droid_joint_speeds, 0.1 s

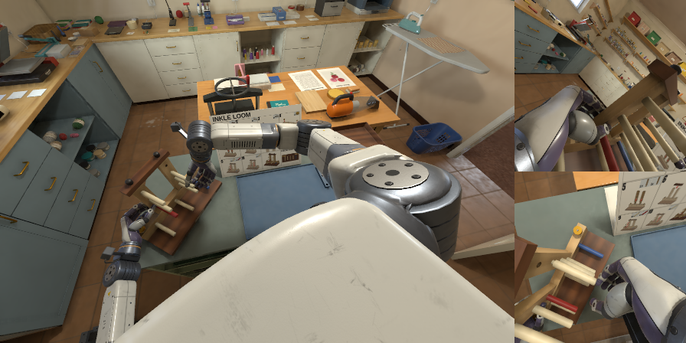R joints 53 34 -67 102 60 -83 134, 510 -52 1061, -8 73 -68, 31 -63 -71, 25, tips 14 27 124, 20 67 125, 4 67 125, -13 67 122, -28 69 109. L joints -1 17 -16 83 -50 17 149, 560 117 995, 40 -91 -11, -92 -40 -2, 16, tips 19 -32 124, 22 -63 127, 4 -63 126, -13 -63 122, -27 -59 108. Torso joints 910. Base. Camera 104 -44 1610, 45 -34 -82, -61 -79 0

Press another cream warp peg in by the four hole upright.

[0.04, -0.07, 0.01, -0.10, 0.01, -0.01, -0.03, 0.74, 0.000, 0.000, 0.000, 0.000, 0.000, 0.000, 0.000, 0.000, 0.000, 0.000, 0.000, 0.000, 0.000, 0.000, 0.000, -0.02, -0.02, 0.01, 0.01, 0.00, 0.00, -0.03, 0.99, 0.000, 0.000, 0.000, 0.000, 0.000, 0.000, 0.000, 0.000, 0.000, 0.000, 0.000, 0.000, 0.000, 0.000, 0.000, 0.000, 0.000, 0.000, 0.00]
